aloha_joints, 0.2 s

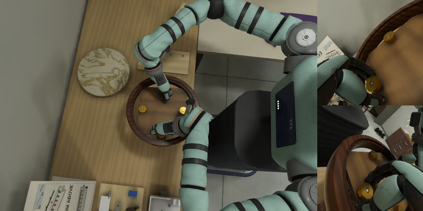R joints 79 46 -64 80 150 -98 -49, 483 -93 985, 0 1 -100, -57 82 1, 36, tips 12 15 104, 20 64 105, 5 63 105. L joints 94 44 -84 117 91 -109 147, 465 61 985, -1 -1 -100, -96 -26 1, 37, tips 12 -14 104, 20 -63 105, 6 -64 105. Torso joints 265. Base. Camera 484 191 1841, 1 -25 -97, -99 -11 2
[1.636, 0.763, -1.469, 2.042, 1.584, -1.909, 2.559, 0.45, 0.012, -0.014, 0.104, 0.020, -0.063, 0.105, 0.006, -0.064, 0.105, 1.375, 0.795, -1.125, 1.390, 2.612, -1.717, -0.849, 0.44, 0.012, 0.015, 0.104, 0.020, 0.064, 0.105, 0.005, 0.063, 0.105, 0.265, 0.000, 0.000, 0.000]

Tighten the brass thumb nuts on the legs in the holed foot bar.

[1.683, 0.730, -1.507, 2.022, 1.653, -1.977, 2.686, 0.46, 0.012, -0.015, 0.104, 0.020, -0.063, 0.105, 0.006, -0.064, 0.105, 1.396, 0.766, -1.134, 1.348, 2.657, -1.800, -0.885, 0.44, 0.012, 0.015, 0.104, 0.020, 0.063, 0.105, 0.005, 0.063, 0.105, 0.265, 0.000, 0.000, 0.000]
